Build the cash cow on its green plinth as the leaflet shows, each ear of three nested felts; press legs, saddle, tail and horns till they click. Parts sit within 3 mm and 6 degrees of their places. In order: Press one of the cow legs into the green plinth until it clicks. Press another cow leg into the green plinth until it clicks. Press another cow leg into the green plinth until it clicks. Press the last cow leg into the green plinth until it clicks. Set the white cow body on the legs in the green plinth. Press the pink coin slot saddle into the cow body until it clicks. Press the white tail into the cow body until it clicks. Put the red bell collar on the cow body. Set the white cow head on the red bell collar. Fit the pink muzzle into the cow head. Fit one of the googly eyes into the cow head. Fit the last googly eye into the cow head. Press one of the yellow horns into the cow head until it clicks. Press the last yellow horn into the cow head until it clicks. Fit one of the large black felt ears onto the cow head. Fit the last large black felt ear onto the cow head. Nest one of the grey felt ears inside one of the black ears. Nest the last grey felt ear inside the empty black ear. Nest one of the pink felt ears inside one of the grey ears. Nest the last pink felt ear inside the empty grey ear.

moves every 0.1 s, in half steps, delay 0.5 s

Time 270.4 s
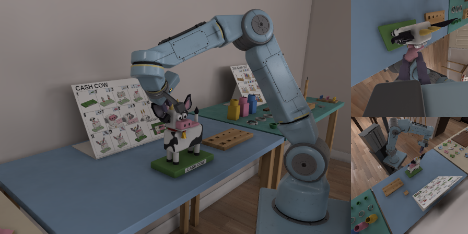C516 R493557471523571566553434553013e552496470

hold
hold
hold
hold
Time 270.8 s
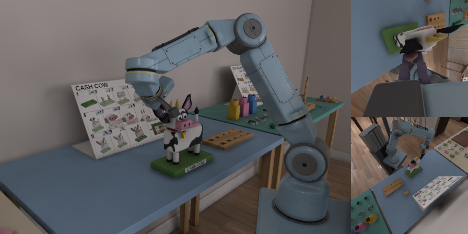C516 R491558474523572566553434554013e551497471

hold
R499506506
R499510513501498498500
R501512512
R504508506
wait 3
R503506503
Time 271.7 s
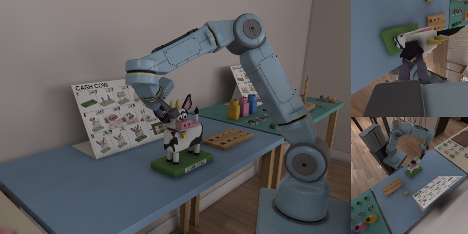C516 R491560476523571566552433554013e551497472

R506510505
R506510507
R504506506
R503504503
hold
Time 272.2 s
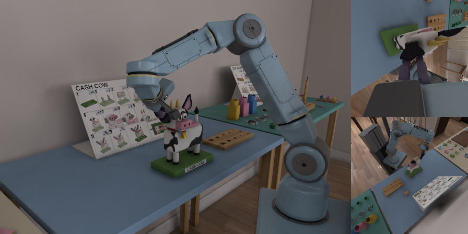C516 R492561476522571567552433554013e551497472

hold
R500500500500500500514
R500500500500500500505
hold
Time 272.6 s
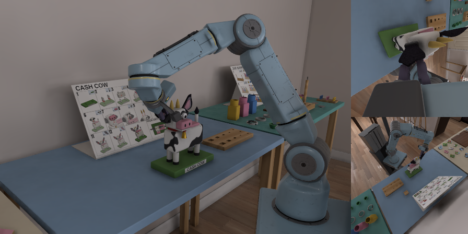C516 R493562477523571566552433554013e552497473

hold
hold
hold
hold
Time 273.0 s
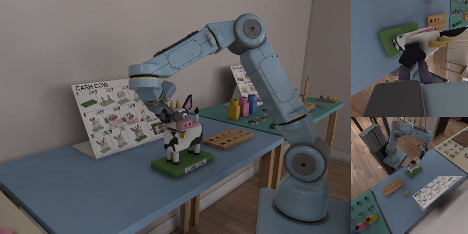C516 R493562477523571566552433554019e552497473

R498500499
R497500497
R495496496
R495494496
R499496497
R500496500498500499490
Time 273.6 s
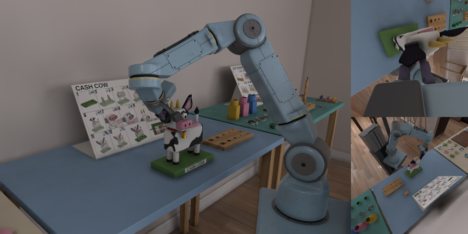C516 R493562477523571566552433554018e552497473

R504496502496498500500
R505496504495496502500
R506498505494498504500
R505502504494500504500
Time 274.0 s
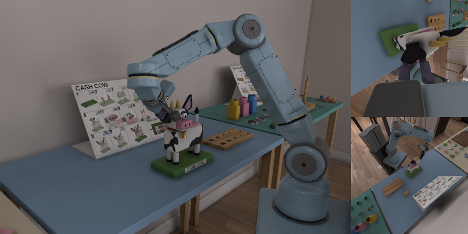C516 R492561477523571566552433554018e551497472

R503504503497500503500
R503504503
R501504503499500502500
hold
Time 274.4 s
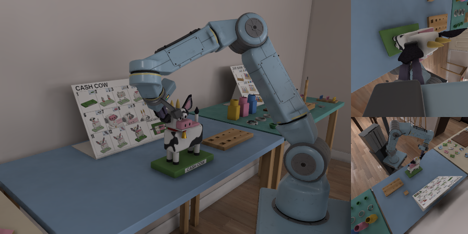C516 R493561477521574564552436557005e554496474

R502502501
hold
R500500500
hold
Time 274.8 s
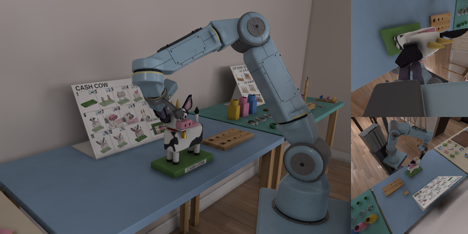C516 R493562478520575563553438558005e555496475

hold
hold
hold
hold
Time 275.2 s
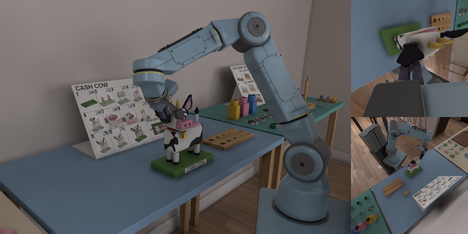C516 R493562478519576563553438558005e555496475

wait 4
R500498500
hold
R501498498
R502496496
R501488487
R500476476499500502500
R504458462496500505500
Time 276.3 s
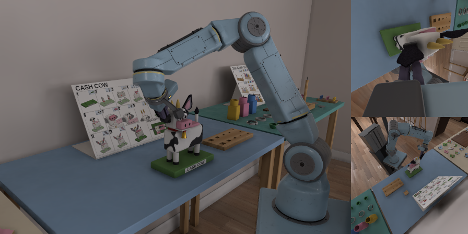C516 R494562478519576563553438558005e555496475

R510444458490500508500
R523458488481498518500
R532482526473498525500e600460482
R540494542469500530500e615458460
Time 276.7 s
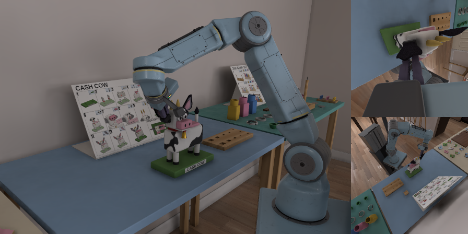C516 R494558474519576562553439559005e556495473

R533496533469500530500e603468448
R528500530470500528500
R524502529471500526500
R523502526470500528500
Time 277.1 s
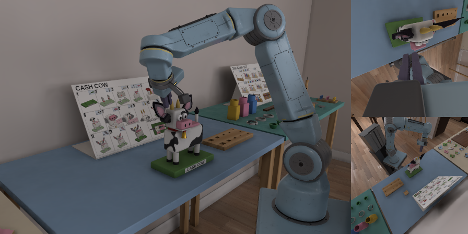C516 R498551473509585552559454566005e570488468

R523502526470500528500
R525500527470500528500e532498458
R525500527467500529500e528498477
R528502530464500530500e522500490
